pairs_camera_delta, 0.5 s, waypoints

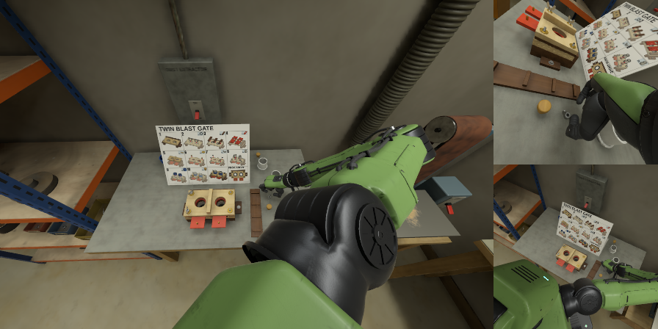R 112 138 792, -1 62 79, -92 -32 24, 14, tips 17 27 106, 17 68 108, 7 43 74, -10 40 66. Base. Head -49 52. Camera 743, 0 -62 -78

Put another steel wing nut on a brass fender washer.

position x=-1 y=+23 z=+29 grip=+1 thumb thumb_x=+0 thumb_y=-1 thumb_z=+1 index index_x=+0 index_y=+0 index_z=+0 middle middle_x=+0 middle_y=+0 middle_z=+0 ring ring_x=+0 ring_y=+0 ring_z=+0 | base forward=+0 left=+0 turn_left=+0.0
